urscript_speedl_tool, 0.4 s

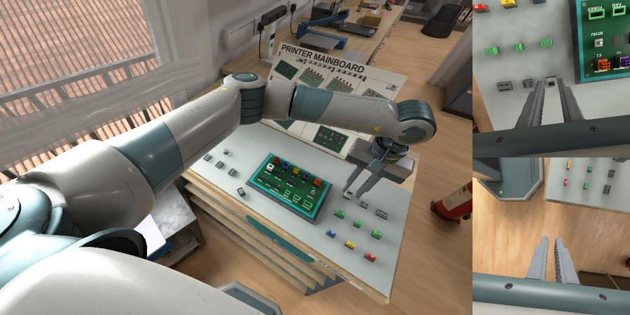R 431 337 32, 0 100 0, 58 0 81, 13. L 340 531 309, 0 100 0, -81 0 58, 26. Base. Camera 1424, 0 78 63, 100 0 0

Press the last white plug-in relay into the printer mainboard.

speedl(in_tool([0.000, 0.000, 0.000, 0.00, 0.00, 0.00]), a=5) # right
rq_move(229) # right
speedl(in_tool([-0.001, 0.000, 0.034, 0.00, 0.00, 0.01]), a=5) # left
rq_move(203) # left
set_base([0.000, 0.000, 0.000])
